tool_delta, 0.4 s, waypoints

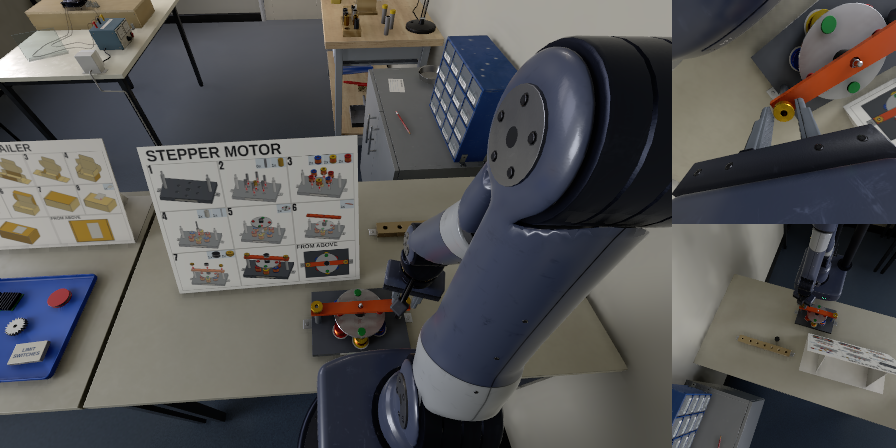R 153 641 272, 0 100 -1, -97 0 25, 32. Base. Head -3 53. Camera 758, 0 80 60, 100 0 0

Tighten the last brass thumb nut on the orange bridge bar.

R500500499500500500490 B500500500 E500500
